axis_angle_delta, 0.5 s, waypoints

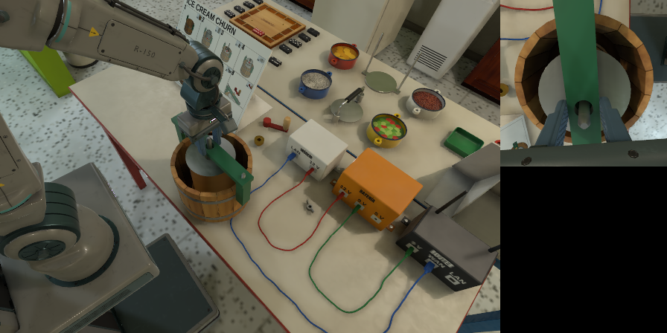R 417 4 230, 0 -1 -100, -99 -11 0, 36. Base. Camera 220 -376 786, 36 41 -84, 79 -61 4

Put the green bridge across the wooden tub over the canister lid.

position: 0.1 0.0 2.4; rotation: 0.32 0.92 -0.22 0.1; gripper: 6.0
